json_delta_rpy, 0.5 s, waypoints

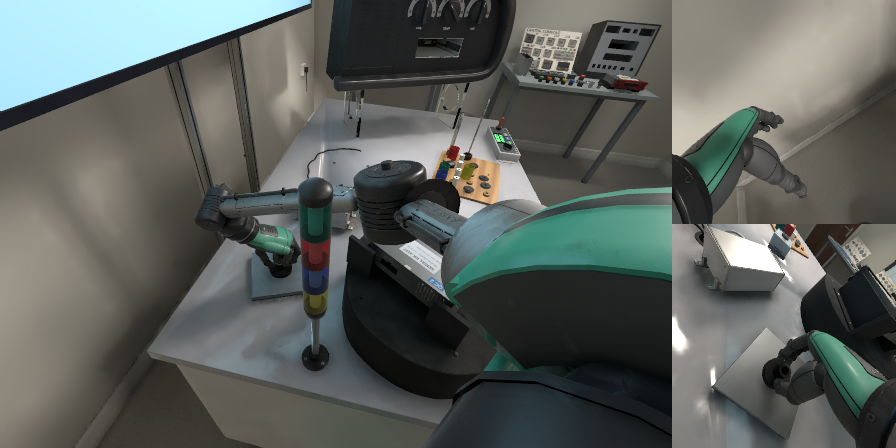R 526 -295 801, -1 0 -100, -37 -93 1, 22, tips 13 30 123, 26 64 125, 8 69 126, -10 43 56, -22 42 51. L 450 280 888, -1 0 -100, -82 -57 1, 96, tips 15 12 123, 21 -106 124, 4 -106 125, -13 -107 122, -28 -104 102. Base. Head -42 38. Camera 100 -58 1349, 53 -53 -66, -67 -74 5

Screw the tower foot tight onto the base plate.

{"right": {"position": {"x": 0.1, "y": 0.1, "z": 0.0}, "grip": 0.31, "thumb": {"thumb_x": 2.0, "thumb_y": -5.4, "thumb_z": 1.0}, "index": {"index_x": -1.3, "index_y": 4.3, "index_z": 0.0}, "middle": {"middle_x": -1.5, "middle_y": 1.4, "middle_z": -0.6}, "ring": {"ring_x": 0.1, "ring_y": -2.0, "ring_z": 7.1}, "little": {"little_x": 0.7, "little_y": -2.3, "little_z": 8.0}}, "left": {"position": {"x": 0.0, "y": 0.2, "z": 0.0}}, "base": {"forward": 0.1, "left": 0.0, "turn_left": 0.0}}
